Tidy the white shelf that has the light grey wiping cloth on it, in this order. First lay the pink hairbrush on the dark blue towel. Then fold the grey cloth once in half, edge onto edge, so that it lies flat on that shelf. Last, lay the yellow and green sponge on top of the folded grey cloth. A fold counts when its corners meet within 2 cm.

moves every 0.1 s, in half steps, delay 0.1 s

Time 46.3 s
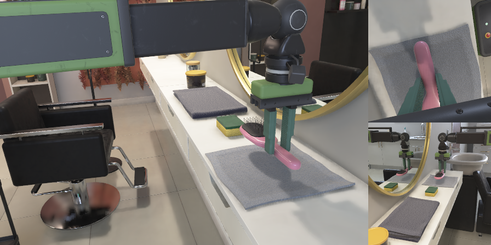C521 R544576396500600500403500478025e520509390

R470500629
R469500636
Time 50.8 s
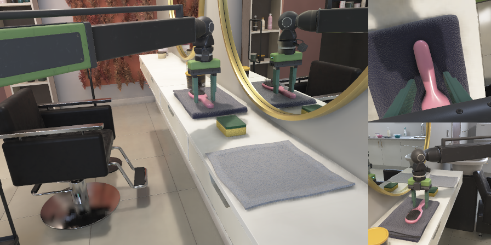C521 R514585518499600504403500476054e500518495

R503488484540500508500
R507480470546500511500
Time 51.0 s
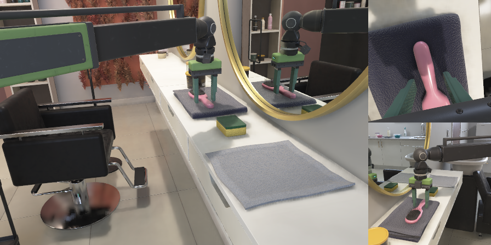C521 R514584517497599512403500476054e500518492

R512472455548500512500
R517466426544500510500
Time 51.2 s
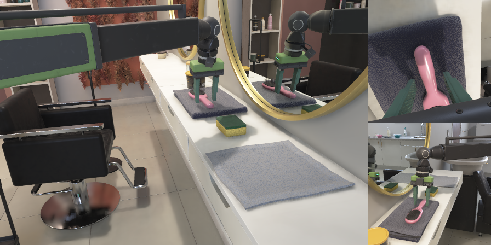C521 R515582514493596529403500476054e503518476

R525464401538502509500
R529474388526512506500
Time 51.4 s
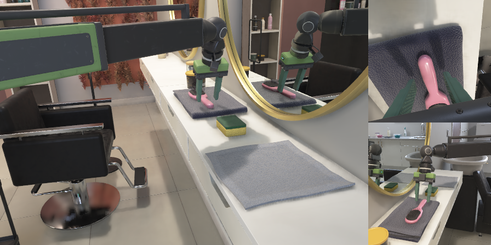C521 R517579506491591540403500476054e506518462

R534486390513522502497
R531498411503534499500
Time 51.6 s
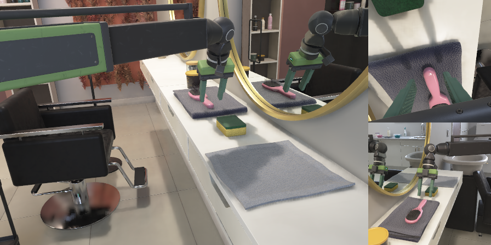C521 R520577496492589545402500481054e507518449

R530502432499542497500
R528502451499546497500
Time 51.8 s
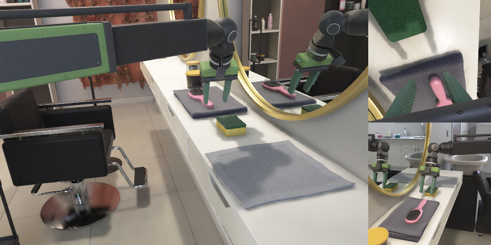C521 R523577490497589546400501493054e505518443

R529500458501548498496
R527500462500548500500
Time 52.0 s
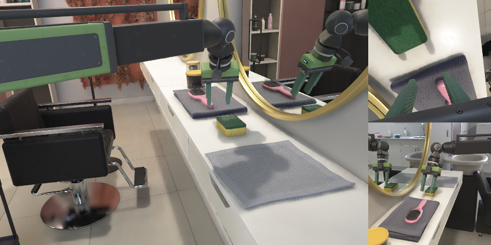C521 R525577486504589546400501507050e503518440

R527500462502548501500
R527500457502548501500
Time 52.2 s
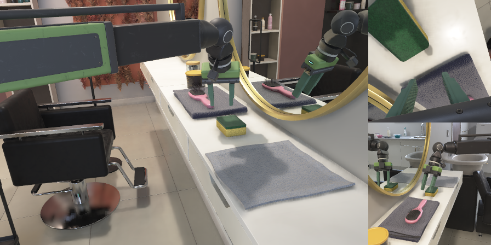C521 R527577483510589545402501521050e501518437

R529500454503548504500
R528500449501548503500
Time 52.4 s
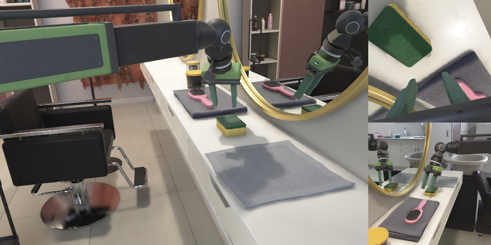C521 R530577479516588544406500535050e500518434

R528502449500548504497
R528504449498548504500
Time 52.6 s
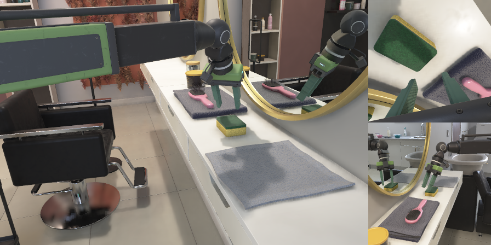C521 R532577475521588542412499548048e499518432

R528504451496548503500
R528504449496548503500
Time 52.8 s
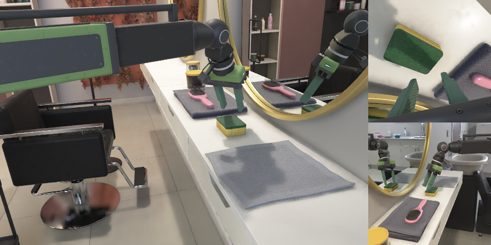C521 R535577471526589538420498560047e498518430

R528504449495548502500
R531504444495548502500
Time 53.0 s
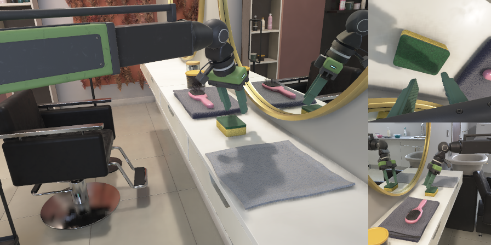C521 R537578466530590533429498570047e497518429

R535504441495548502500
R541502428496548500500
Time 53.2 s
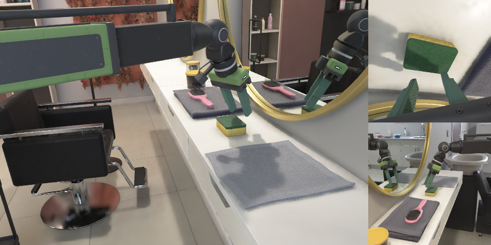C521 R539578463533590528437499578047e497518429

R549504415496548503497
R561508400494544508500
